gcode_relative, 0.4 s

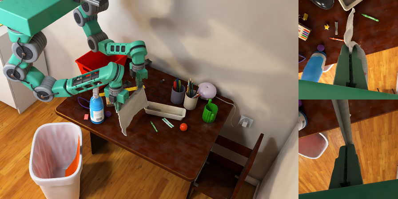R 369 -94 997, 9 1 -100, 100 1 9, 2. L 369 112 996, 8 0 -100, 87 -49 8, 2. Base. Camera 966 -1025 2184, -30 64 -70, 87 49 7

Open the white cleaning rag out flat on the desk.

T1 G91 G1 X0.0 Y0.0 Z0.0 A0.0 B0.0 C0.0 S0.0
T2 G91 G1 X-1.0 Y1.2 Z0.6 A-2.1 B0.2 C25.4 S0.2
